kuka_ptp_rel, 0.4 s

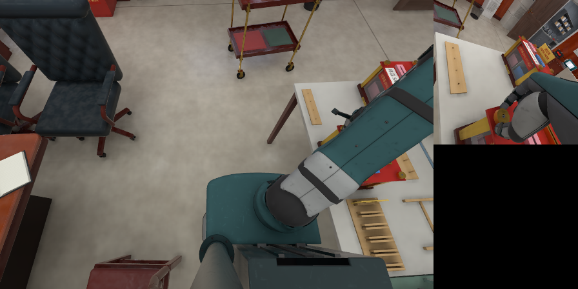R joints 50 36 122 -15 -2, 401 -383 1003, -1 -2 -100, 66 -75 0, 11, tips 8 28 124, 17 64 125, 7 44 70. Torso joints 788. Base. Head 0 66. Camera 0 172 1716, 41 0 -91, 0 -100 0

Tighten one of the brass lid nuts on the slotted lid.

GRIP(14.4)
SET_thumb({thumb_x -12.8, thumb_y -0.2, thumb_z -0.2})
SET_index({index_x 12.0, index_y 0.2, index_z 0.0})
